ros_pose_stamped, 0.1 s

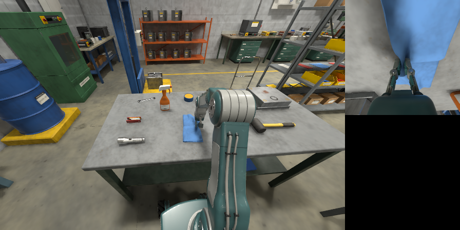R 541 -106 37, 0 -1 -100, 18 98 -1, 7. Base. Head -8 42. Camera 25 143 630, 74 -10 -67, -14 -99 0
pose: {position: {x: 0.5408, y: -0.1061, z: 0.0369}, orientation: {x: -0.091, y: -0.996, z: 0.004, w: 0.000}}
gripper: {position: 0.0069}
base: {forward: 0.0000, left: 0.0000, turn_left: 0.000}
head: {pan: -0.140, tilt: 0.733}

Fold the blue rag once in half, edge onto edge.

pose: {position: {x: 0.5354, y: -0.1341, z: 0.0254}, orientation: {x: -0.077, y: -0.997, z: -0.004, w: -0.003}}
gripper: {position: 0.0066}
base: {forward: 0.0000, left: 0.0002, turn_left: 0.000}
